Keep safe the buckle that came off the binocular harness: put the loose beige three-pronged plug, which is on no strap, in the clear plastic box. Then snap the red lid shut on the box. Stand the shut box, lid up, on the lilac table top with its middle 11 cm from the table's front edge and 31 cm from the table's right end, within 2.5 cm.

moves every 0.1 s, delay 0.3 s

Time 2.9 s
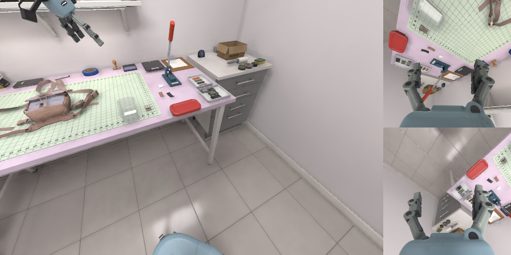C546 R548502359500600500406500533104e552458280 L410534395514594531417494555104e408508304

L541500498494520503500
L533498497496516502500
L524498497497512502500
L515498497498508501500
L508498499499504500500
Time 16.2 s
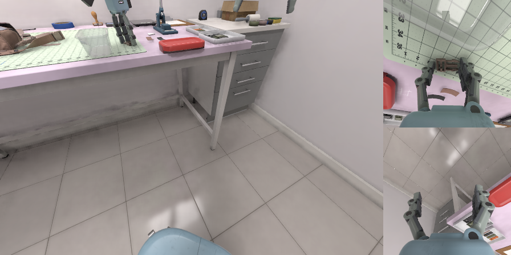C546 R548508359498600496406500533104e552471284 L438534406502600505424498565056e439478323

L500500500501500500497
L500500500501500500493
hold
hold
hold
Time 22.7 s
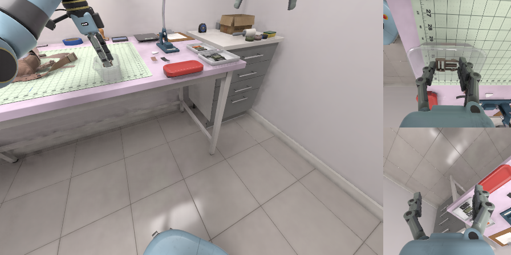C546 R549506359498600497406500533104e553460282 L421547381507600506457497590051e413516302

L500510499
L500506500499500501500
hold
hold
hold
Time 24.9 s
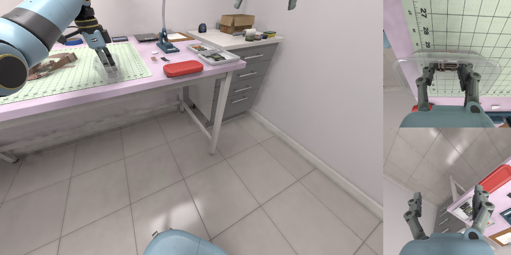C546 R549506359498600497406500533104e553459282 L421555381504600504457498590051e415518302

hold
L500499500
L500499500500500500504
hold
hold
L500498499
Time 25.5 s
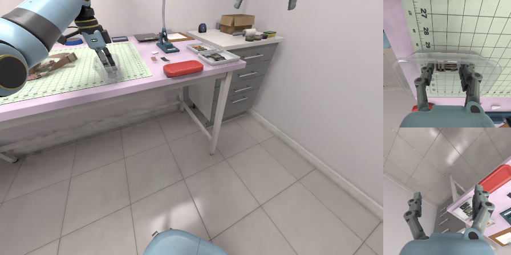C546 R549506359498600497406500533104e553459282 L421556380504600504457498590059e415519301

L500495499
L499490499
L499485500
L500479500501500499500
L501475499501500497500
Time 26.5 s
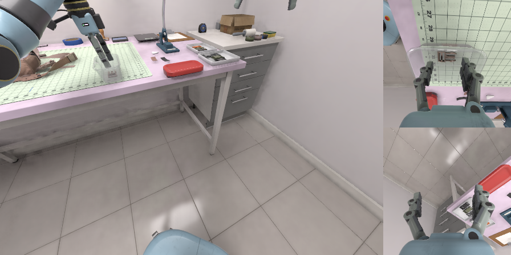C546 R549506359498600497406500533104e553459282 L421542380508599505457499590063e411514303

hold
L500499499500500500506
L506498501501500499500
L515496503502500498514
L523494505503500496500
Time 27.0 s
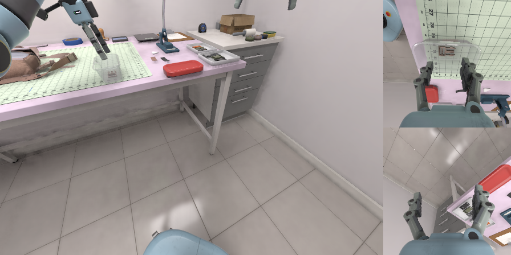C546 R549506359498600497406500533104e553459282 L420538380511599506457499590063e411513304

L527494506503500496507
L530495506502500496500
L533497506502500496504
L535498506502500496500
L536500504502500496504
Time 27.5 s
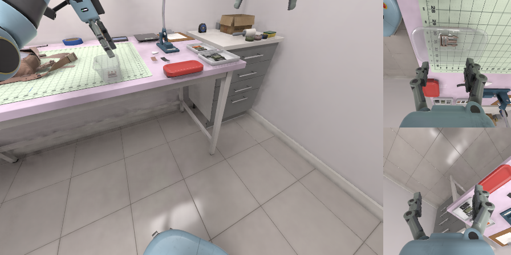C546 R549506359498600497406500533104e553459282 L430536383516598510456498590082e416514305

L538500503502500496500
L539500503501500496505
L540500504501500496500
L541501504501500496504
L541503505501500497500
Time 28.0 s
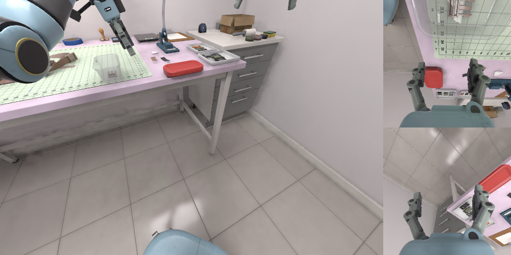C546 R549506359498600497406500533104e553459282 L449536385523596513456498590092e428516307

L541503505501500497504
L539503505502500497500
L536502505502500497500
L534505504501500497500
L532507505501500498500
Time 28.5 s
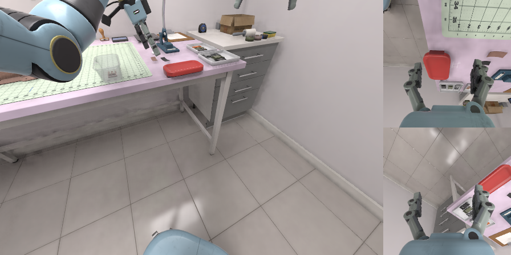C546 R549506359498600497406500533104e553459282 L471538388529595514456500590104e442516309

L530510504501500498500
L527511503501500498500
L524511502
L521510503502500499500
L515506502
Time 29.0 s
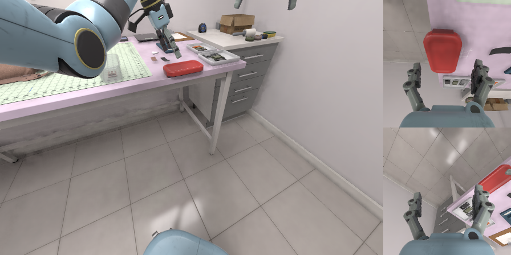C546 R549506359498600497406500533104e553459282 L488542391532593515456500590104e453515309

hold
hold
hold
hold
L500502500
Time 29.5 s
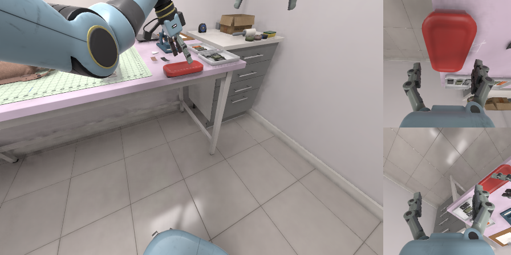C546 R549506359498600497406500533104e553459282 L496545392533593517457500590104e457514308

L500504500
L500506500
L500506500
L501506501
L501505501
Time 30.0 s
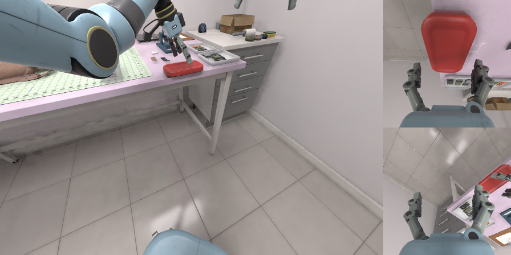C546 R549506359498600497406500533104e553459282 L495546392534593517456499590104e456515308

L500505500
L499505500
L499506501
L500506501499500499500
L500505500
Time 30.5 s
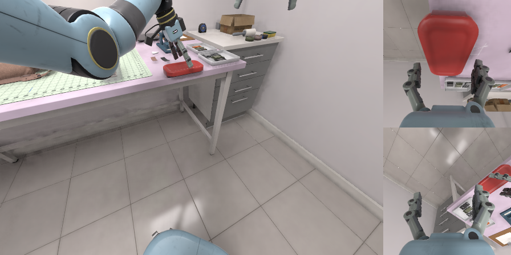C546 R549506359498600497406500533104e553459282 L496550392534593517457500590104e456515308

L500505500500500500500
L500505499
L501505499
L501505499
L500505499
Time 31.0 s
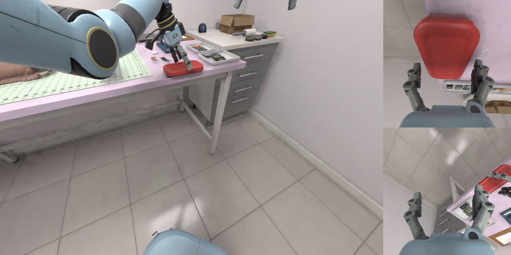C546 R549506359498600497406500533104e553459282 L496553393534593516457501590104e456515308

L500505500
L500504500
hold
hold
hold
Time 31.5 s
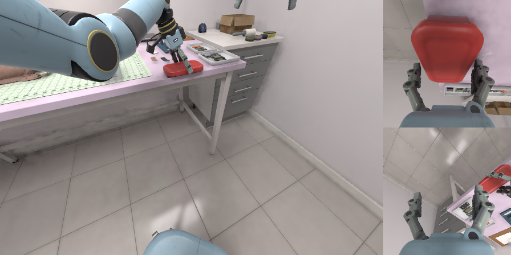C546 R549506359498600497406500533104e553459282 L496556393534593516457500590104e456515307

L501500499500500500494
L501499499500500500489
hold
hold
hold
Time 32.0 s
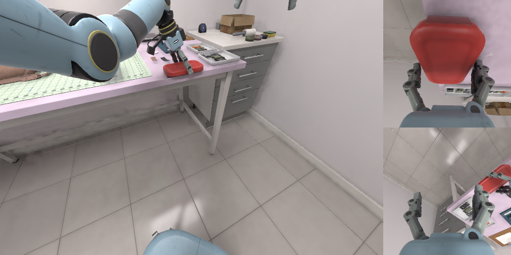C546 R549506359498600497406500533104e553459282 L496556393534593516457500590097e457516307

L500499499500500500490
L500499499500500500490
hold
hold
hold
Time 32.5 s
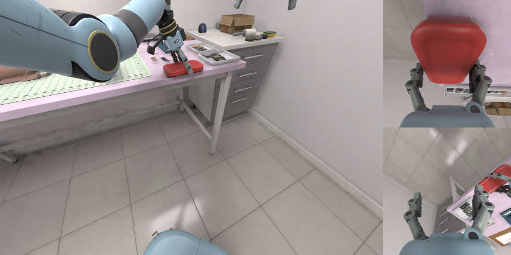C546 R549506359498600497406500533104e553459282 L496556392534593516457501590096e457516307

hold
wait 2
L500495500
L499490500
L498487500
L497486500
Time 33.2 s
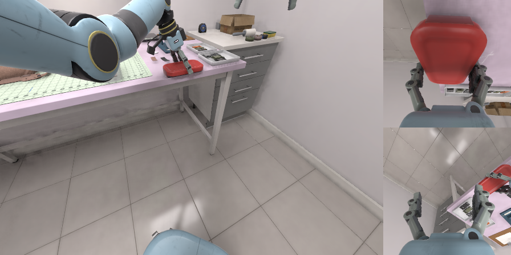C546 R549506359498600497406500533104e553459282 L496556392534593516457501590095e457516307

L495487502
L493487503
L492489504
L492491503
L495495502
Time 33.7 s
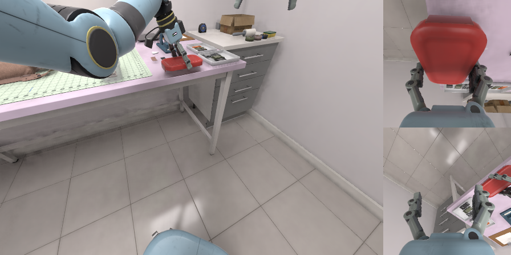C546 R549506359498600497406500533104e553459282 L494550393534593516456500590095e456513309

hold
hold
hold
L495497499500496500500
L489494498500493500500
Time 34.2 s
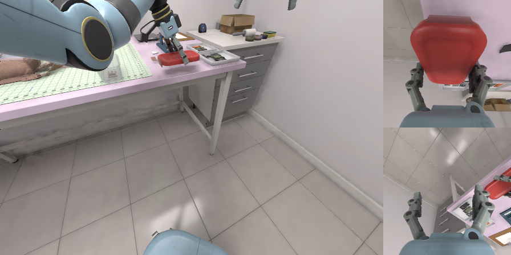C546 R549506359498600497406500533104e553459282 L492547395534593516457501590095e454512310

L486492498500491500500
L486492498500490500500
L484491498499489500500
L481491498499489500500
L480490498500488499500
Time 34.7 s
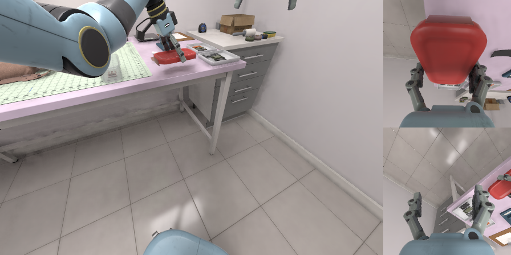C546 R549506359498600497406500533104e553459282 L487544394532593520446500584095e452515309

L480491497500487499500
L480492496499486500500
L479492497499486500500
L477493497499485500500
L476494496500485500500
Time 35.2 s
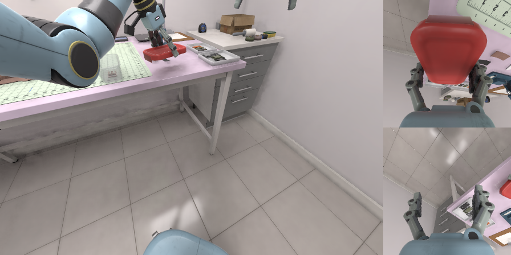C546 R549506359498600497406499533104e553459282 L478540393528592526430501571095e446518307

L475495495500485500500
L476497495500485500500
L476498496500484500500
L477498496499484500500
L477497497499484500500
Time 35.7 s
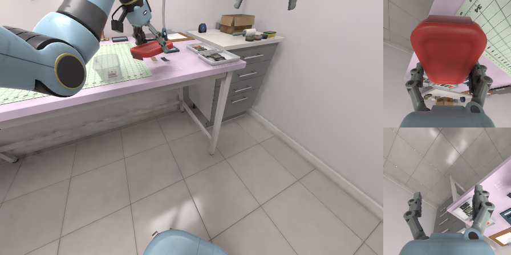C546 R549506359498600497406499533104e553459282 L464537391519593533412502547095e437522304

L477498497500484500500
L477498496500484500500
L477498495500484500500
L477498495500484500500
L476499496500485501500
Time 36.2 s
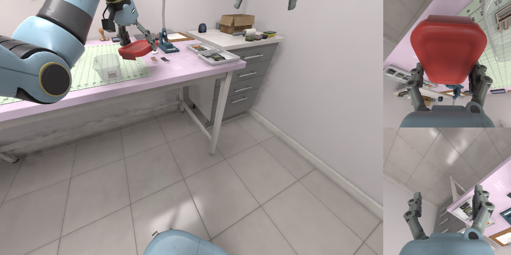C546 R549506359498600497406499533104e553459282 L452536390509593536402503519095e430524302

L476499496500485501500
L476500494500485500500
L477500494500486500500
L477499494500487500500
L477500494500487500500
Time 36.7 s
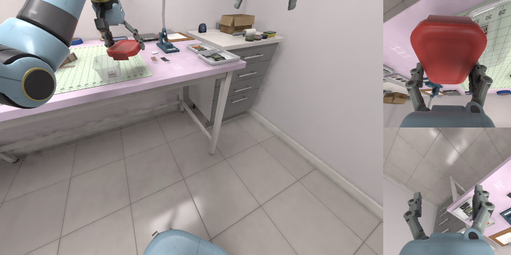C546 R549506359498600497406499533104e553459282 L439536387498593538401502490095e423524300

L477502494500488500500
L477503494500489501500
L478505494499490501500
L479505493500490500500
L482504494500492500500
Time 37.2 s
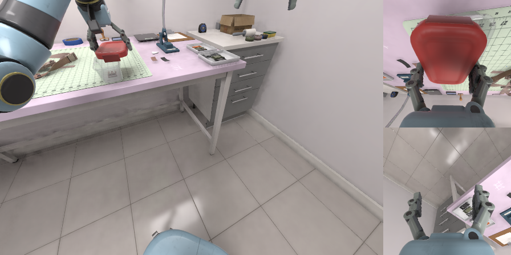C546 R549506359498600497406499533104e553459282 L427537384490593536405502468095e415524297

L489502496500495500500
L496500498
hold
hold
hold
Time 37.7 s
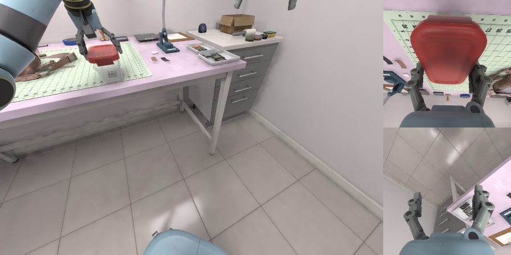C546 R549506359498600497406500533104e553459282 L420539382486593535410502457095e410524295

L500501499
L500502499
L499502500
L499501500501501499500
L500502499
L501502499
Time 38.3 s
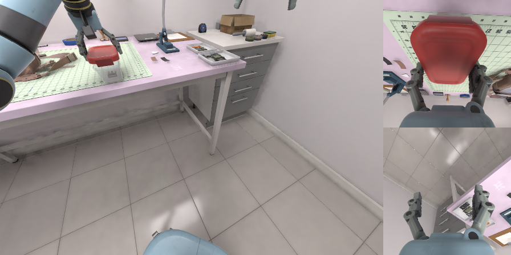C546 R549506359498600497406500533104e553459282 L420539382486593535410502457095e410524295

L501502500
L500502500
L500503499
L499503499
L500502499
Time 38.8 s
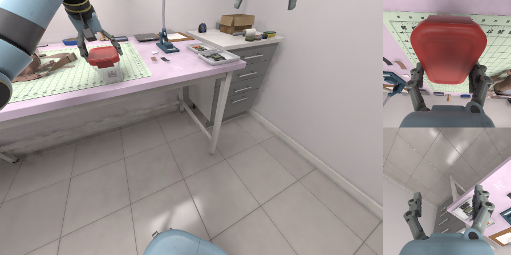C546 R549506359498600497406500533104e553459282 L420541382487593536409503458095e409524294

L500502499
L500502499
L500502500
L500502500
L500502500
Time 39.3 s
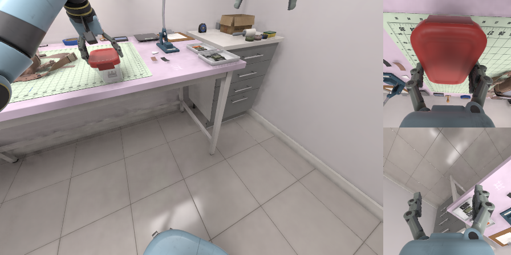C546 R549506359498600497406500533104e553459282 L420542382487593535409503458095e409525293

L500502499
L500503499
L500504499
L500503500
L500502500
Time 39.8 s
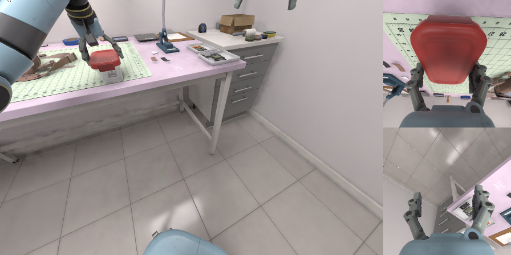C546 R549506359498600497406500533104e553459282 L420544382487593535409503458095e409525293

L500502500
L500503499
L500503499
L500503499
L500499500
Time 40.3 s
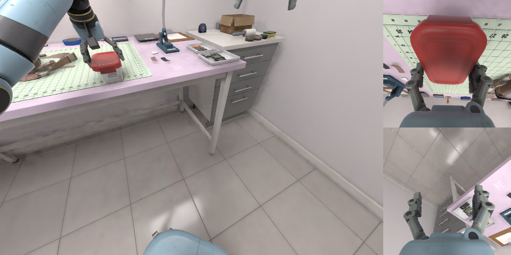C546 R549506359498600497406500533104e553459282 L420546382487593535409503458095e409526292

hold
hold
hold
hold
hold
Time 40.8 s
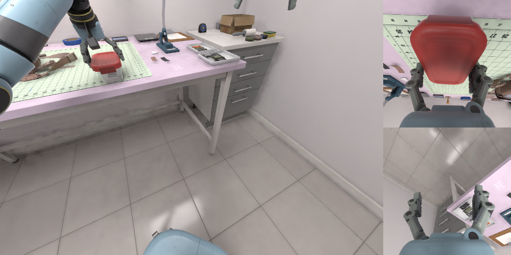C546 R549506359498600497406500533104e553459282 L420546382487593535409503458095e409526292

L500500499
L500502499
L500505499
L500508500
L500510500
L500511500
L500512500
L500513500
L500514499
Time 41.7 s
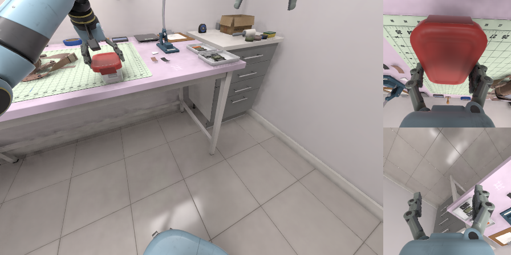C546 R549506359498600497406499533104e553459282 L420546383487592536409503458095e409526292

hold
L501514499
hold
hold
L501515500
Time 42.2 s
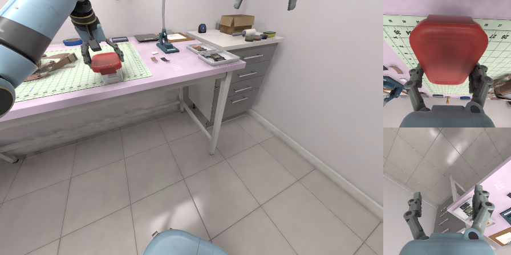C546 R549506359498600497406499533104e552459282 L419547383485592535409502458095e410526293

hold
hold
hold
hold
L500513499
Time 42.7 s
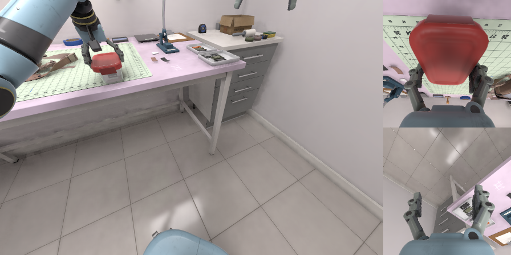C546 R549506359498600497406499533104e552459282 L419547383485592535409502458095e410526293

L501511499
L501509499
L501506500
L501504500
L501501500
L501497500
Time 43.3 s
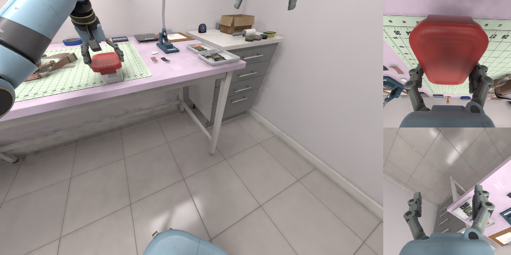C546 R549506359498600497406499533104e553459282 L420546383485592535409502458095e410526292

L502494500
L502492500
L502492500500500500490
L501495500
hold
